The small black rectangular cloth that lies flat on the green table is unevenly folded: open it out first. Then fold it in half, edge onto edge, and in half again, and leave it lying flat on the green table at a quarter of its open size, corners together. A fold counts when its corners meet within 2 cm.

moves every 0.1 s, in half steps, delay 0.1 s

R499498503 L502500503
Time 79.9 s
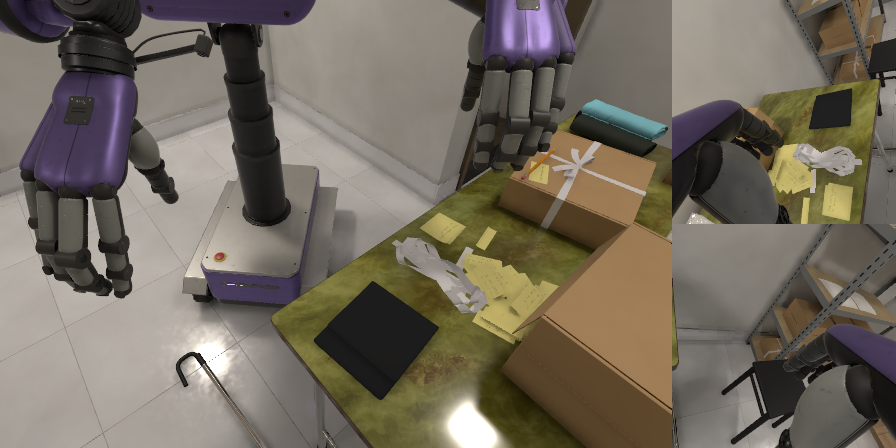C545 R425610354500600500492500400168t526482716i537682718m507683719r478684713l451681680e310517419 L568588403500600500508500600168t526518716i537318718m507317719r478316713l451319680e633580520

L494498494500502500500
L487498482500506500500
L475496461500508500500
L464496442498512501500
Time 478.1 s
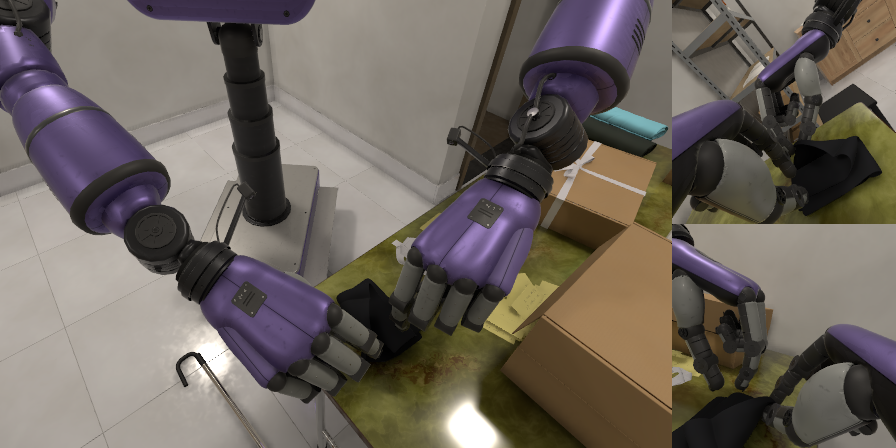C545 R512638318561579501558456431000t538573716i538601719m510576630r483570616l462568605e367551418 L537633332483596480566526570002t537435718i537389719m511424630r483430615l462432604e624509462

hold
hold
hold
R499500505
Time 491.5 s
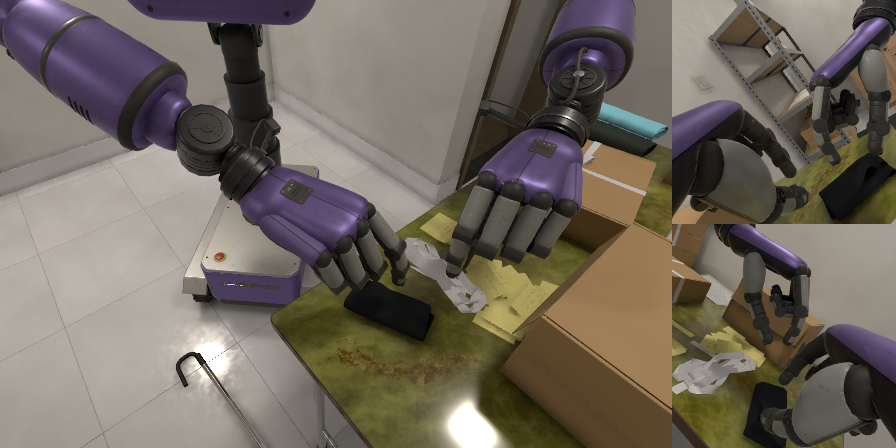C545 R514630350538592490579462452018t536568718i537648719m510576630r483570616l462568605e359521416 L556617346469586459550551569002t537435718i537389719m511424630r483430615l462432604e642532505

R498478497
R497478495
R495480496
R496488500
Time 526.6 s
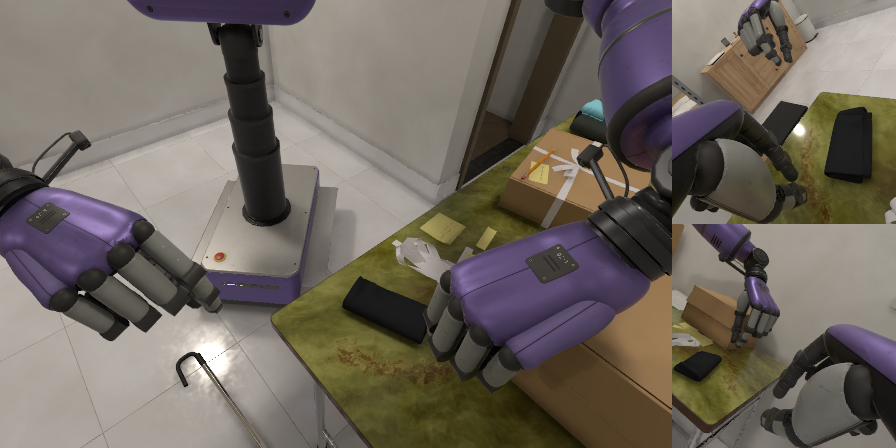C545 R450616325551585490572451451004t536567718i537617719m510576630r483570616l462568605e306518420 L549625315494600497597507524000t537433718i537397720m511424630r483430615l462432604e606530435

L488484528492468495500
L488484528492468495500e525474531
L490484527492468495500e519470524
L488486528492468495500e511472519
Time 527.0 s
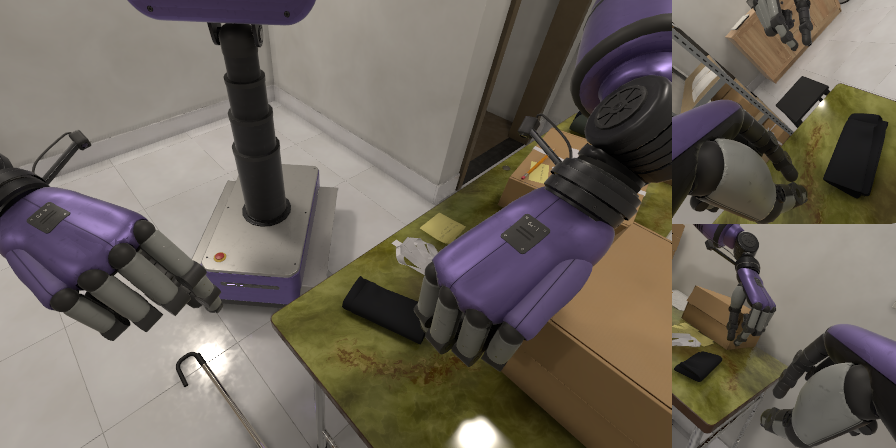C545 R450616325551585490572451451004t536567718i537617719m510576630r483570616l462568605e306518420 L547623320502600493588502548000t537433718i537397720m511424630r483430615l462432604e616522447

L489488529494470494500e504470511
L492494530494470494500e498466504
L493496527496470493500e492470495
L495500526498472492500e487480487
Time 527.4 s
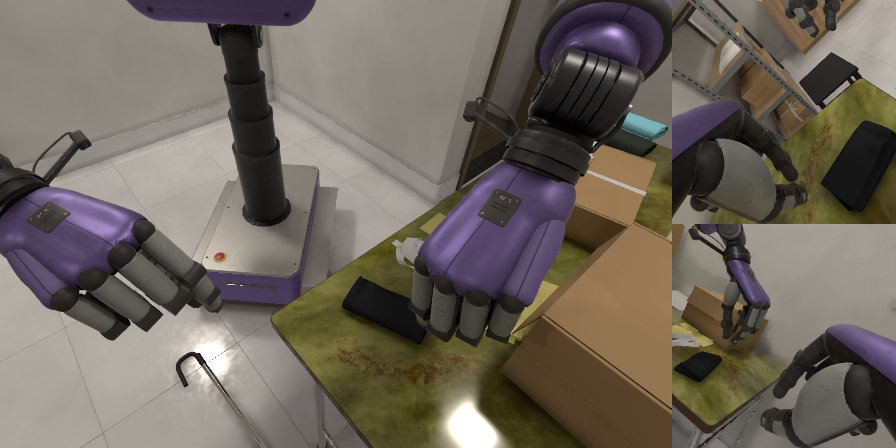C545 R450616326551585490572451451004t536567718i537617719m510576630r483570616l462568605e306518420 L545622325509599489573501569000t537433718i537397720m511424630r483430615l462432604e621513456

L497502523498472492500e487494482
L501512525502470492500e486510476
L501514521500470493500e487520473
L501516521499470491500e483526468
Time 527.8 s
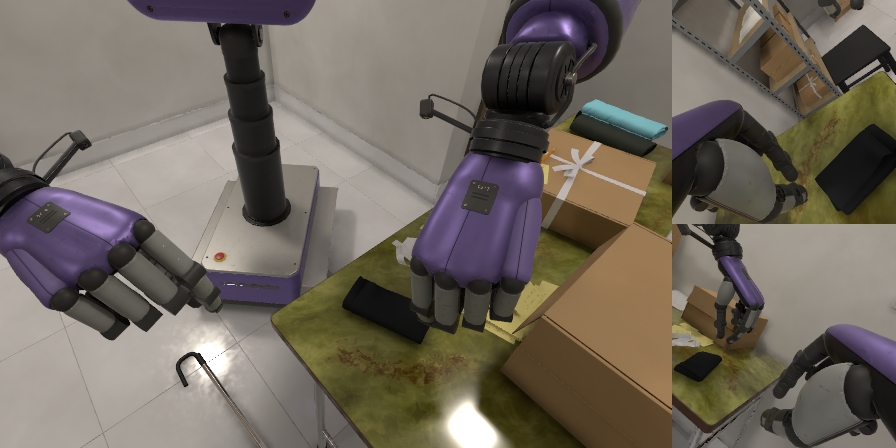C545 R450616326551585489572451451004t536567718i537617719m510576630r483570616l462568605e306518420 L546623329516598491554499584000t537433718i537397720m511424630r483430615l462432604e623511459

L502520522501468490500e481530465
L503522524501468490500
L504524523501468490500
L504522523501470490500
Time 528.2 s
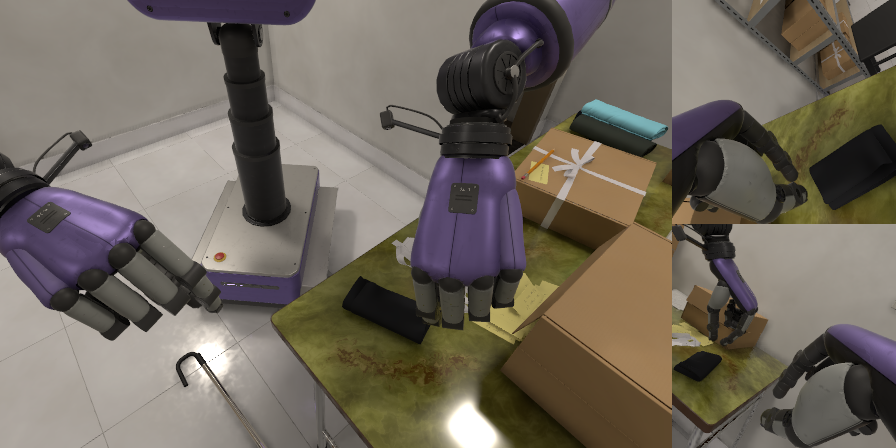C545 R450617325551585489572451451004t536567718i537617719m510576630r483570616l462568605e306518420 L547628333522597496531497595000t537433718i537397720m511424630r483430615l462432604e623517457

L504520523501470490500
L503522521502470492500
L503518517502476492500e459496445
L503510512503486494500e463494452
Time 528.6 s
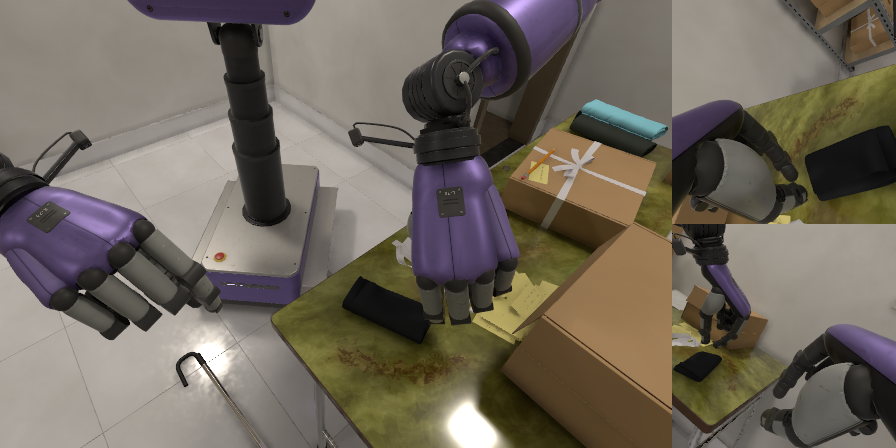C545 R450616325551585489572451451004t536567718i537617719m510576630r483570616l462568605e306518420 L548632338527596501507497600000t537433718i537397720m511424630r483430615l462432604e619518452

L502502508503494494500e472496463
L501498502502498496500e477502469
hold
hold
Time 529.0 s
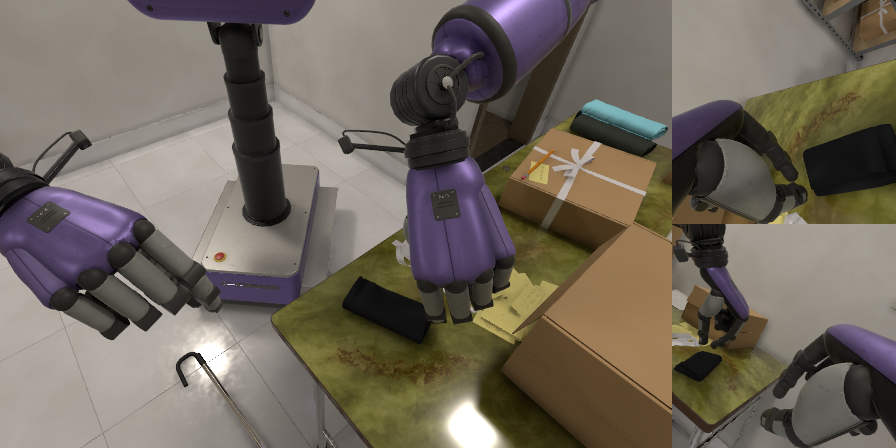C545 R450616326551585489572451451004t536567718i537617719m510576630r483570616l462568605e306518420 L548633339529596503502496600000t537433718i537397720m511424630r483430615l462432604e617517449

L501500506t500509500
Lt501507499
R499498503 Lt501508499
Lt499511500
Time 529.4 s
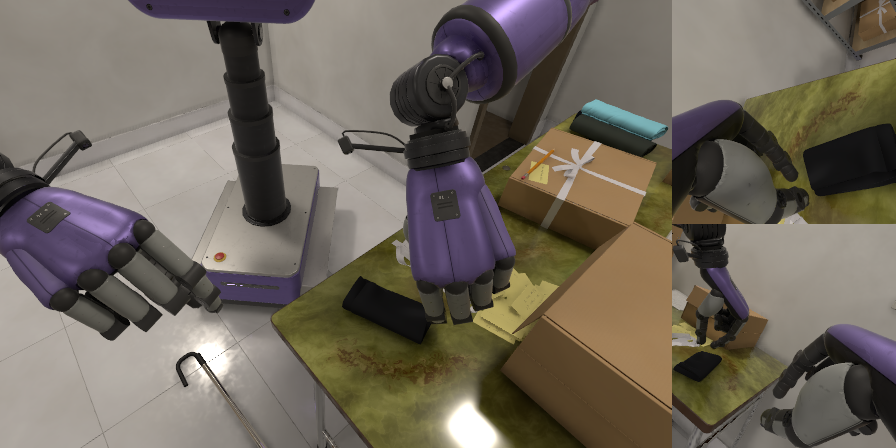C545 R450616325551585489572451451004t536567718i537617719m510576630r483570616l462568605e306518420 L549633339529595504503495600003t537439718i537397720m511424630r483430615l462432604e617517449

Lt498514501
hold
Lt499506500
hold
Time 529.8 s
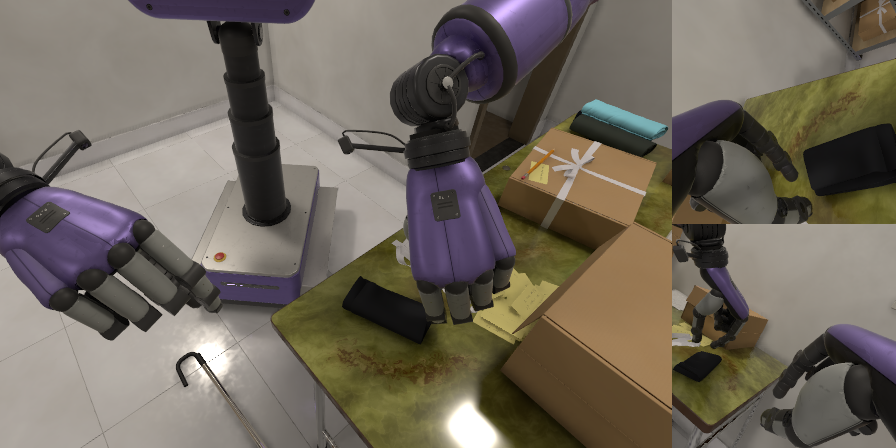C545 R450616325551585489572451451004t536567718i537617719m510576630r483570616l462568605e306518420 L549633339529595504503495600016t536453718i537397720m511424630r483430615l462432604e617517449

hold
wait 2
L499504503
L499508503
L499514503
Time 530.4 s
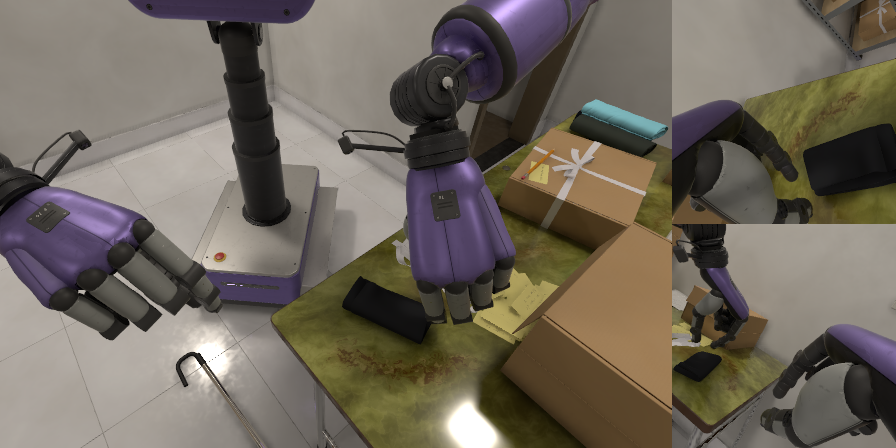C545 R450616325551585489572451451004t536567718i537617719m510576630r483570616l462568605e306518420 L548633339529595504503495600017t536454718i537397720m511424630r483430615l462432604e617517448

L499514503
L499516503
L499514503
L498512504
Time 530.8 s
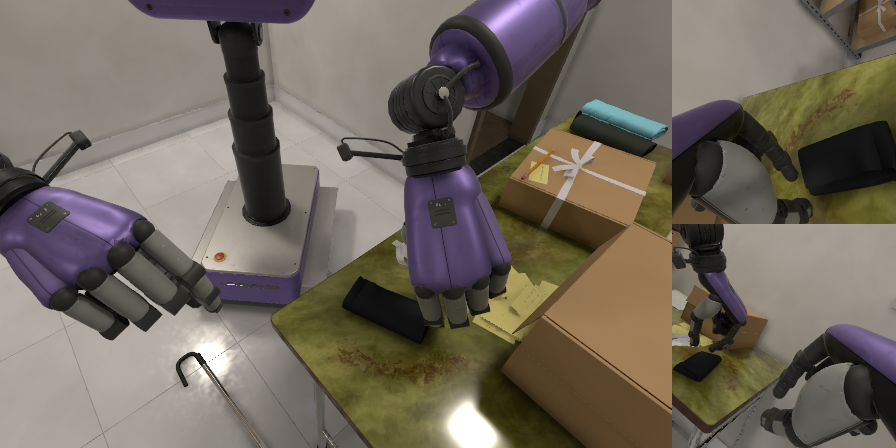C545 R450616325551585489572451451004t536567718i537617719m510576630r483570616l462568605e306518420 L548637339530595504503495600018t536454718i537397720m511424630r483430615l462432604e616519448

L496508505
L494506506
L496506505
L498506504
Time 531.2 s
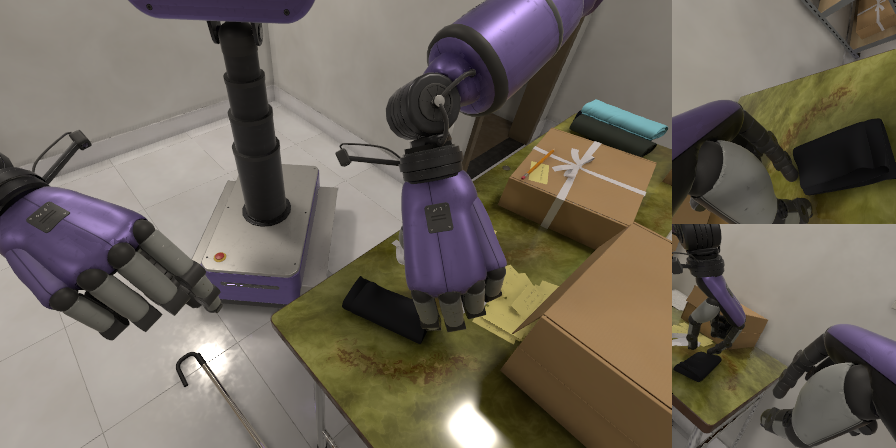C545 R450616325551585489572451451004t536567718i537617719m510576630r483570616l462568605e306518420 L548639339529595504502495600018t536454718i537397720m511424630r483430615l462432604e616520447

L499506503
hold
hold
Li500499500
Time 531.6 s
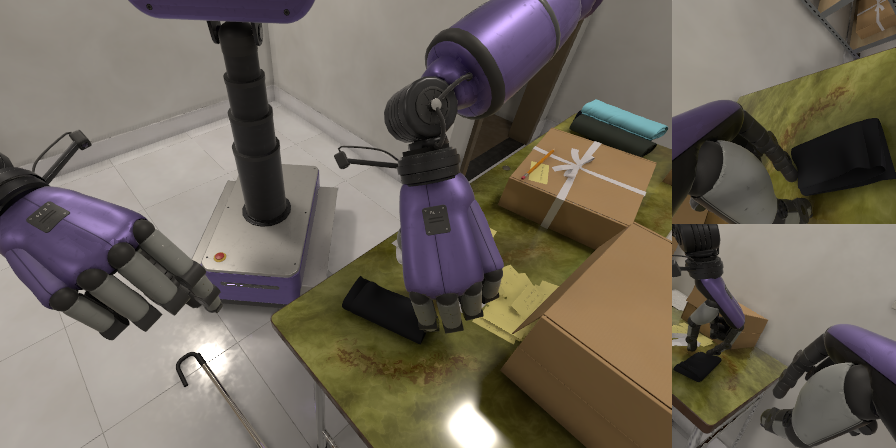C545 R450616325551585489572451451004t536567718i537617719m510576630r483570616l462568605e306518420 L547641339530595503503496600017t536454718i537397719m511424630r483430615l462432604e615521446

L500502504
hold
hold
hold
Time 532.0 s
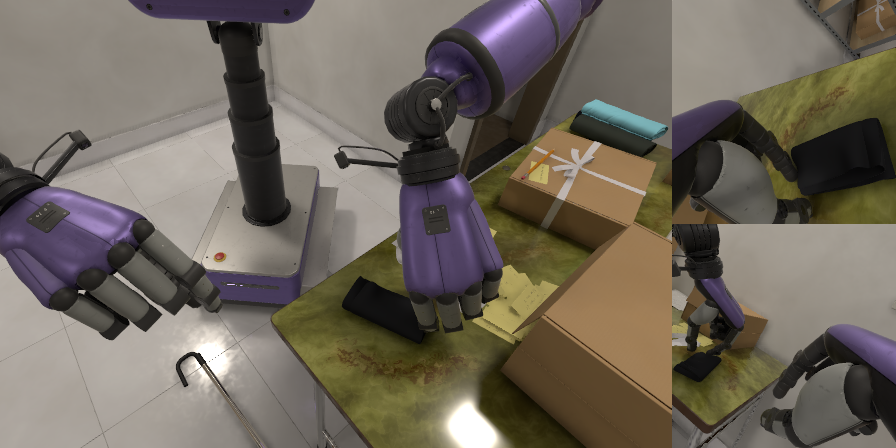C545 R450616325551585489572451451004t536567718i537617719m510576630r483570616l462568605e306518420 L547641340529596503503496600017t536454718i537397719m511424630r483430615l462432604e616521447

Lt501490500
hold
hold
hold
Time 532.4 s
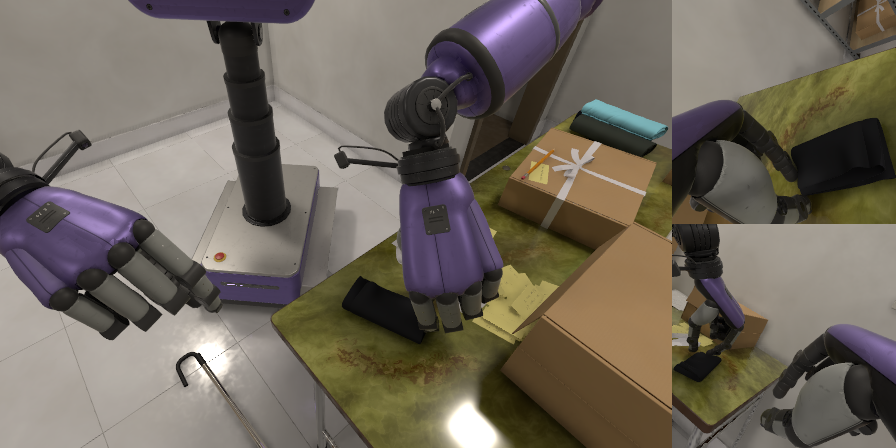C545 R450616325551585489572451451004t536567718i537617719m510576630r483570616l462568605e306518420 L547641340529596503503496600010t536447718i537397719m511424630r483430615l462432604e616521447

hold
hold
hold
hold
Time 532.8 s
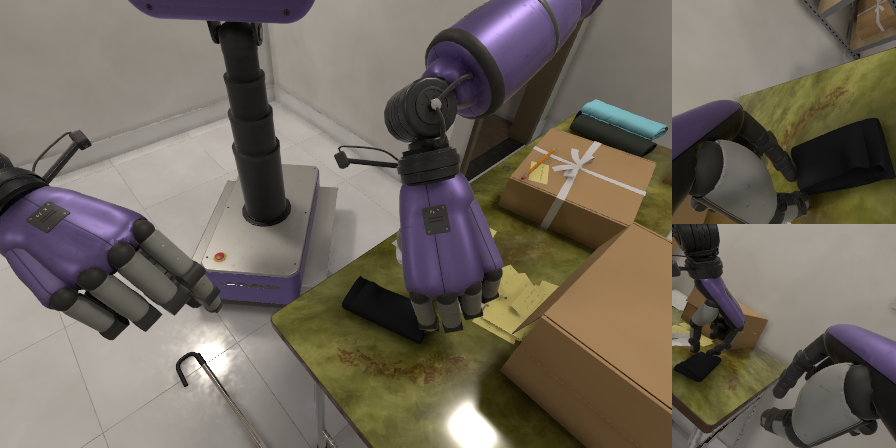C545 R450616325551585489572451451004t536567718i537617719m510576630r483570616l462568605e306518420 L547641340529596503503496600008t537444718i537397719m511424630r483430615l462432604e616521447

hold
Lt500491500
hold
hold
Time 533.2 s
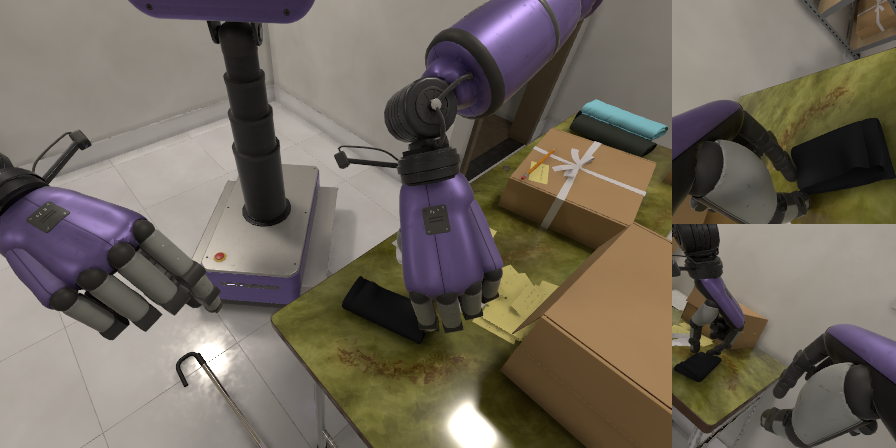C545 R450616325551585489572451451004t536567718i537617719m510576630r483570616l462568605e306518420 L547641340529596503503496600006t537443718i537397719m511424630r483430615l462432604e616521447

hold
hold
hold
L501502502
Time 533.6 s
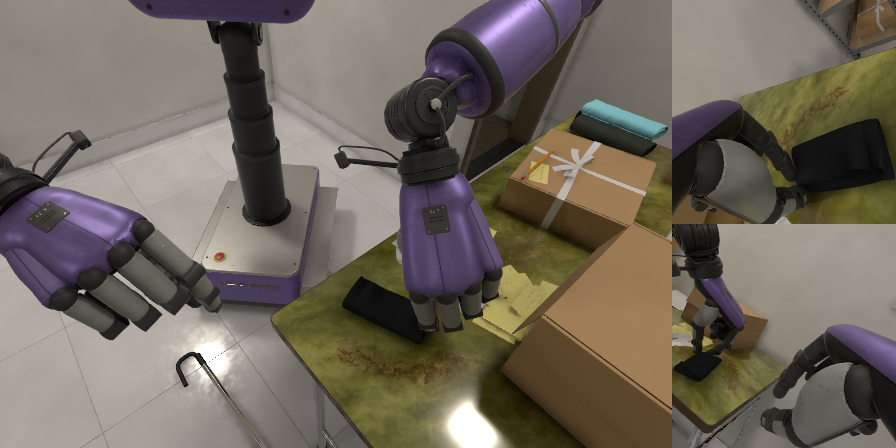C545 R450616325551585489572451451004t536567718i537617719m510576630r483570616l462568605e306518420 L547641340529596503503496600000t537436718i537397719m511424630r483430615l462432604e616521447

hold
hold
Re525508492 L501500502509498499500e471492466
L501500497516496500500
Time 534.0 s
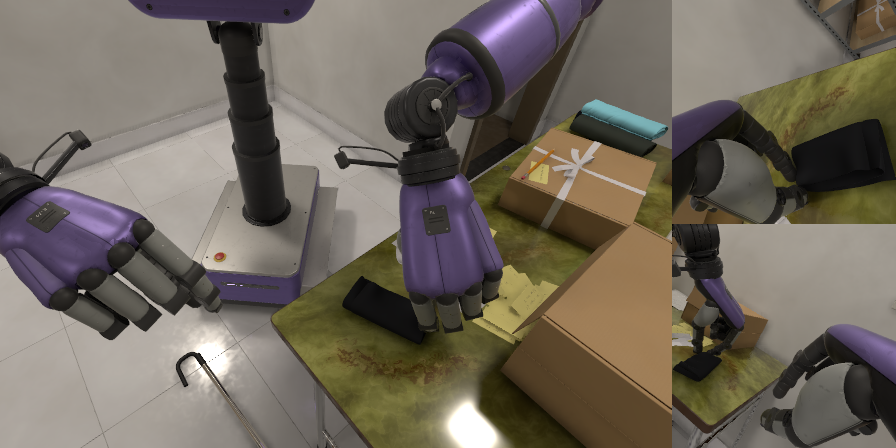C545 R450616325551585489572451451004t536567718i537617719m510576630r483570616l462568605e306518420 L547641339529596503503496600000t537436718i537397719m511424630r483430615l462432604e615521447

L500500496520494498500
L500498496518494499500
L500496500
L501492502503500498500
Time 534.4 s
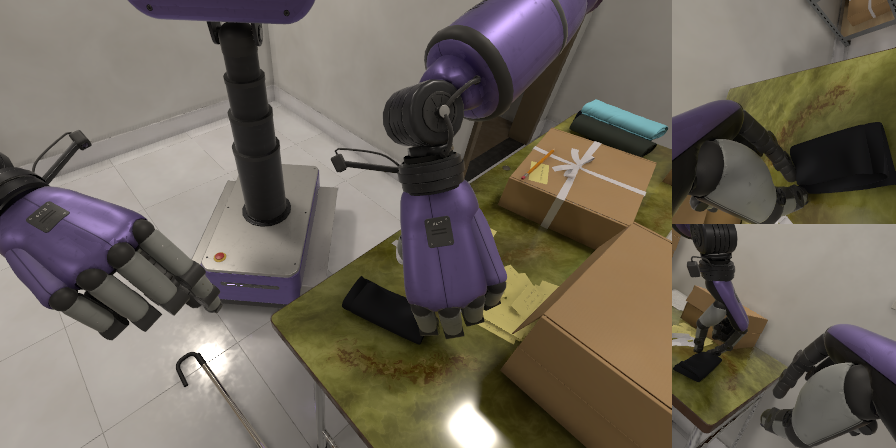C545 R450616325551585489572450451004t536567718i537617719m510576630r483570616l462568605e306518420 L547640339529594516499483599000t537436718i537397719m511424630r483430615l462432604e611518441

L502488503
L501484502
L501482502
L501482502
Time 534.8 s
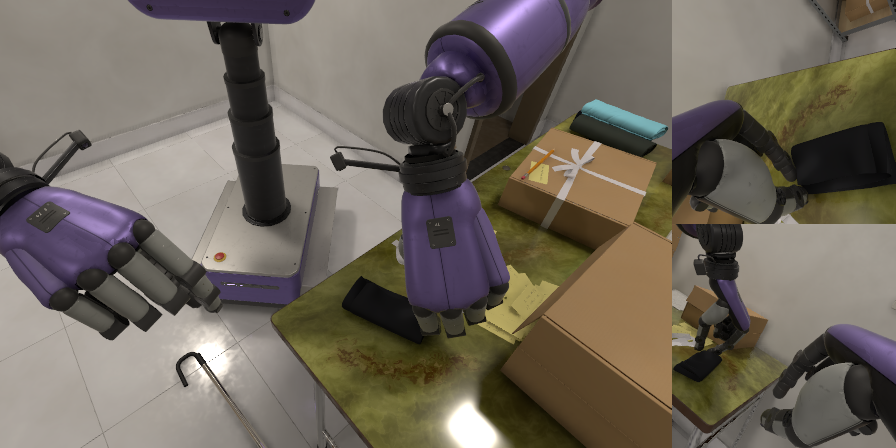C545 R450616325551585489572451451004t536567718i537617719m510576630r483570616l462568605e306518420 L547638339530594518499482598000t537436718i537396719m511424630r483430615l462432604e610517441

L503482501
L502480499e483494482
L500468496497508502500e495492496
L498454492491516505500e504492507
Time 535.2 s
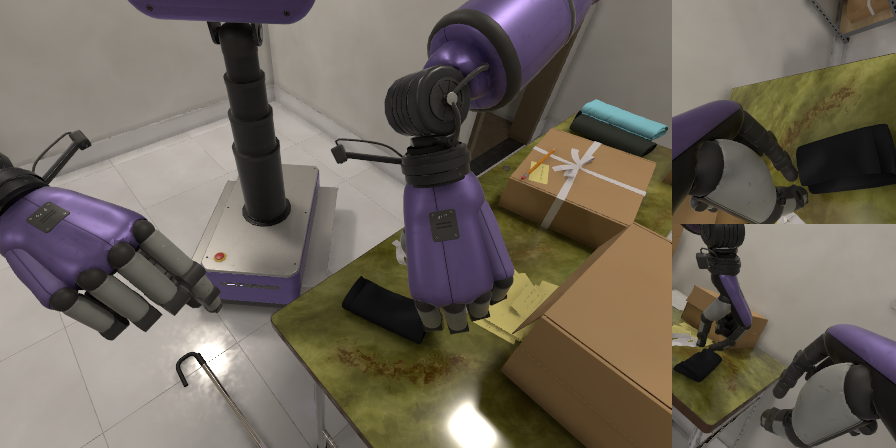C545 R450616325551585489572451451004t536567718i537617719m510576630r483570616l462568605e306518420 L548635339530594517499482598000t537436718i537396719m511424630r483430615l462432604e611515442

L496446486490520506500
L499466491494514506500
hold
L501502502
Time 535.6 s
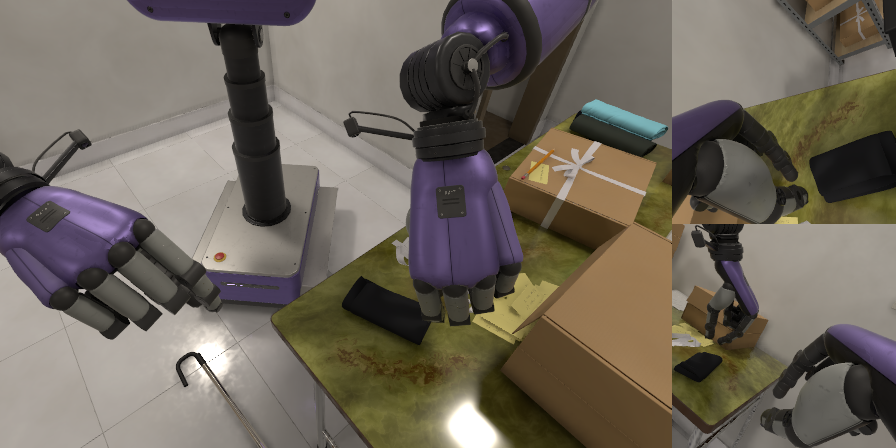C545 R450616326551585489572450451004t536567718i537617719m510576630r483570616l462568605e306518420 L547626335528596508512488599000t537436718i537396719m511424630r483430615l462432604e615513448

L500500504500500500500
hold
hold
hold
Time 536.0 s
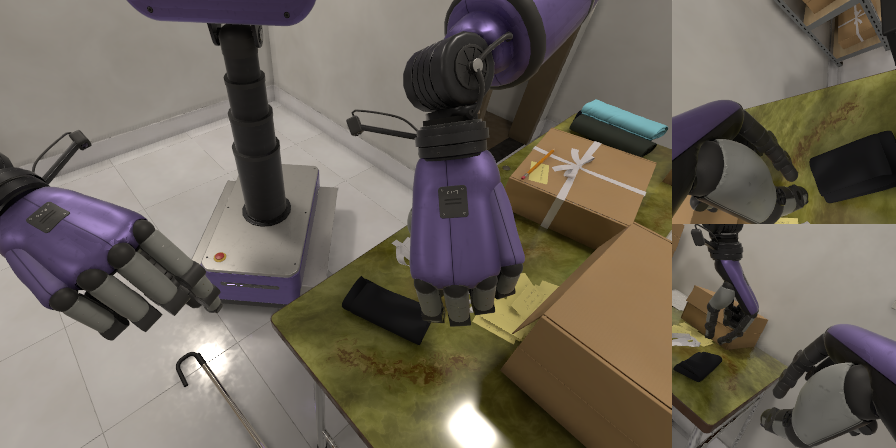C545 R450616325551585489572450451004t536567718i537617719m510576630r483570616l462568605e306518420 L547626336528596508512488599000t537436718i537396719m511424630r483430615l462432604e616514448

R499498503 L500490496499510503500
L498482489496520505500
R500496504 L499478487495524508500
L499482487496526509500
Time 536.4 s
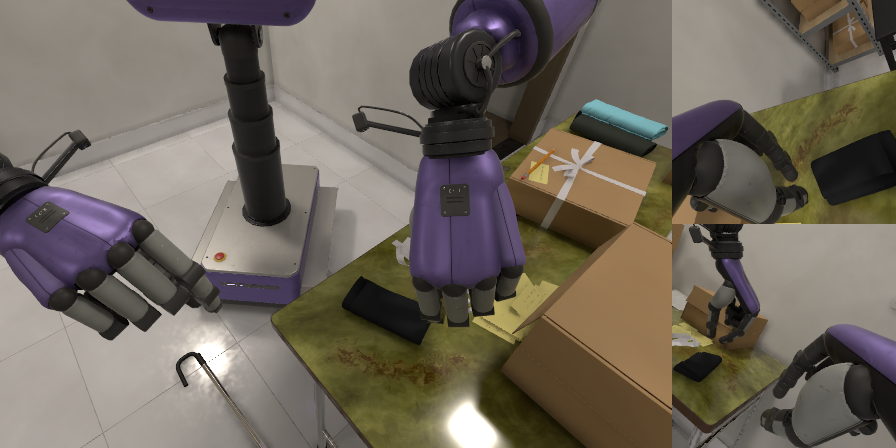C545 R450616325551585489572450451004t536567718i537617719m510576630r483570616l462568605e306518420 L546625334527596505520489597000t537436718i537396719m511424630r483430615l462432604e617514450

L498486485496528509500
L500488484497532511500
L503490485497534511500e498504497
L503490482495534512500e494508490
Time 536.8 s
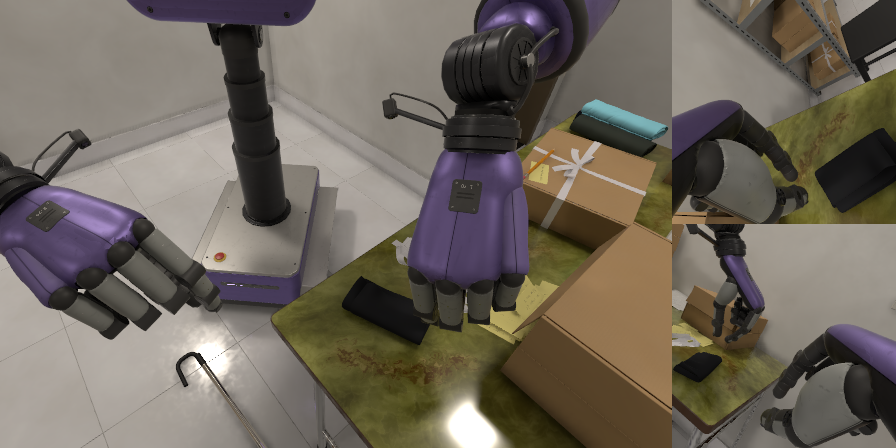C545 R450616326551585489572451451004t536567718i537617719m510576630r483570616l462568605e306518420 L545622330523597499541492591000t537436718i537396719m511424630r483430615l462432604e621515454

L503492482495532512500
L505492481496532514500
L506498483498532513500
L507500480498532513500
